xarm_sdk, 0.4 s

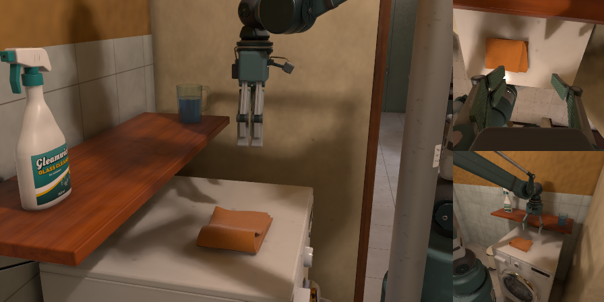R 508 148 1072, -4 4 -100, 76 -64 -5, 114. Camera -427 777 1371, 82 -49 -29, -51 -86 -1
arm.set_servo_cartesian([508.1, 148.4, 1071.7, -177.0, -0.3, 49.8])
arm.set_gripper_position(593)

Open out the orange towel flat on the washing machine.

arm.set_servo_cartesian([456.7, 180.9, 999.8, -175.2, 0.2, 46.4])
